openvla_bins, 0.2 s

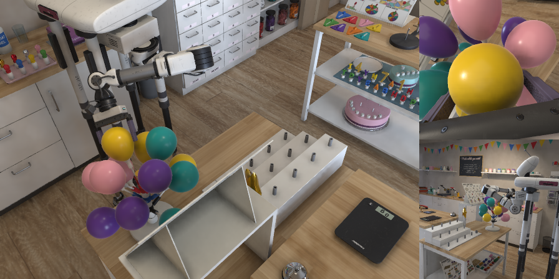R -315 11 1249, 31 95 5, -92 28 26, 110. Base. Camera 2004, -5 -71 -70

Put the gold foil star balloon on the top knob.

123 107 132 128 128 128 241 128 128 128
